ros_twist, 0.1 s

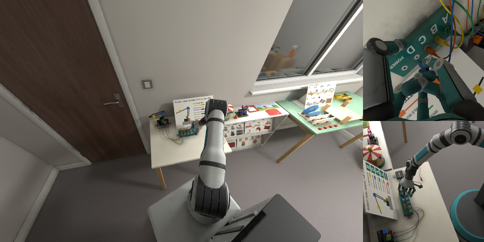R 633 -356 73, 53 22 -82, 83 -30 46, 46, tips 0 -61 146, 10 -6 147, -12 -18 91, -8 7 147, 14 5 119. Base. Camera 12 142 966, 60 -37 -71, -52 -86 0

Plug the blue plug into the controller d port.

twist: {linear: {x: 0.000, y: 0.000, z: 0.000}, angular: {x: 0.00, y: 0.00, z: 0.00}}
gripper: {position: 0.032}
thumb: {thumb_x: 0.000, thumb_y: 0.000, thumb_z: 0.000}
index: {index_x: 0.000, index_y: 0.000, index_z: 0.000}
middle: {middle_x: 0.000, middle_y: 0.000, middle_z: 0.000}
ring: {ring_x: 0.000, ring_y: 0.000, ring_z: 0.000}
little: {little_x: 0.000, little_y: 0.000, little_z: 0.000}
cmd_vel: {linear: {x: 0.000, y: 0.000}, angular: {z: 0.00}}
